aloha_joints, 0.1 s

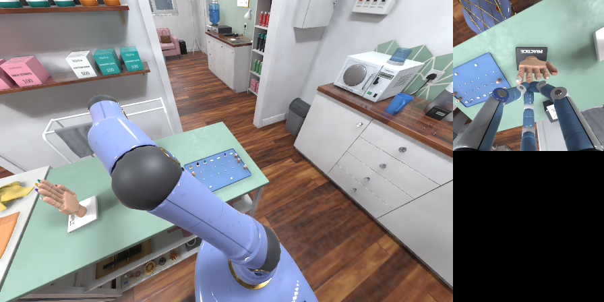R joints -61 33 -48 77 25 80 -24, 495 260 258, 0 0 -100, 79 61 0, 0, tips 0 -5 147, 7 5 147, -8 5 147. Torso joints 526. Base. Camera 13 117 731, 62 -30 -72, -43 -90 0
[-1.063, 0.582, -0.831, 1.348, 0.429, 1.392, -0.418, 0.00, 0.000, -0.005, 0.147, 0.007, 0.005, 0.147, -0.008, 0.005, 0.147, 0.526, 0.000, 0.000, 0.000]

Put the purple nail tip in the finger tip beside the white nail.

[-1.066, 0.582, -0.830, 1.353, 0.428, 1.387, -0.417, 0.00, 0.000, -0.004, 0.146, 0.006, 0.004, 0.146, -0.007, 0.004, 0.146, 0.526, 0.000, 0.000, 0.000]
